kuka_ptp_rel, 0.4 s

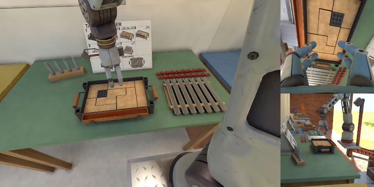R joints -32 13 114 0 53 21, 689 240 174, 0 0 -100, 98 18 0, 56, tips 18 -36 146, 18 36 146, -18 36 146, -18 -36 146. Torso joints 355. Base. Camera 307 179 503, 65 -9 -76, -14 -99 0

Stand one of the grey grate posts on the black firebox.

PTP_REL {A1 2.61, A2 2.28, A3 -5.86, A4 0.35, A5 3.62, A6 -5.95}
GRIP(59.3)
SET_thumb({thumb_x 0.0, thumb_y -0.9, thumb_z 0.0})
SET_index({index_x 0.0, index_y 1.2, index_z 0.0})
SET_middle({middle_x 0.0, middle_y 1.2, middle_z 0.0})
SET_ring({ring_x 0.0, ring_y -1.2, ring_z 0.0})
